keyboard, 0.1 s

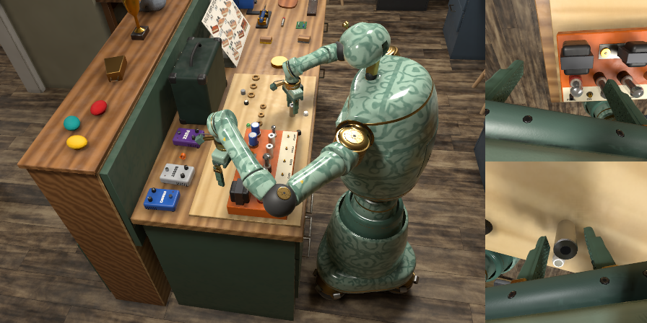R 123 1222 1452, 0 100 -1, -38 1 93, 48. L -129 1036 931, 0 100 0, 44 0 90, 110. Base. Camera 2079, -6 73 68, 100 8 0

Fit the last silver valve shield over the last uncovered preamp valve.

R> x31
